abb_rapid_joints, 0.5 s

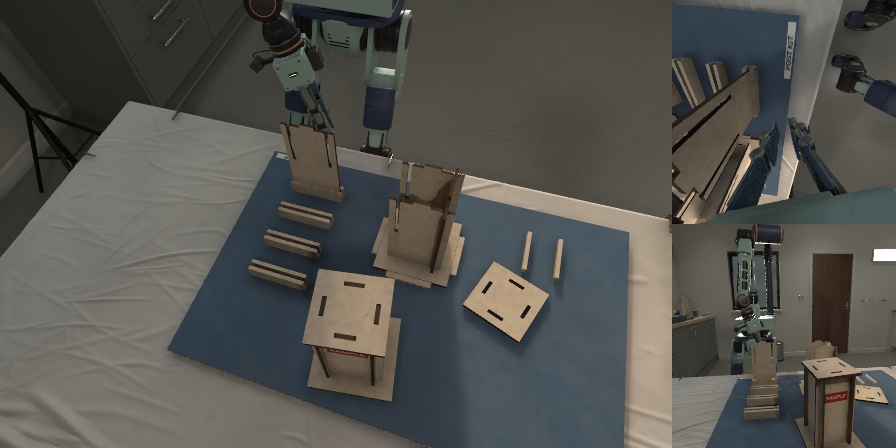R joints -11 31 -9 134 69 26 6, 384 110 143, 6 34 -94, -92 -34 -19, 20. Torso joints 386. Base. Camera 1000 425 838, -47 -25 -85, -35 93 -8
MoveAbsJ [-10.9,30.7,-9.0,134.4,68.9,26.0,5.5], vmax, fine, tool0;
g_MoveTo 20.0;
Set_torso [386.5];
Set_base [0.0,0.0,0.0];

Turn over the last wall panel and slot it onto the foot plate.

MoveAbsJ [3.1,39.1,-11.8,129.2,68.7,44.2,7.1], vmax, fine, tool0;
Set_base [-0.1,0.0,0.0];
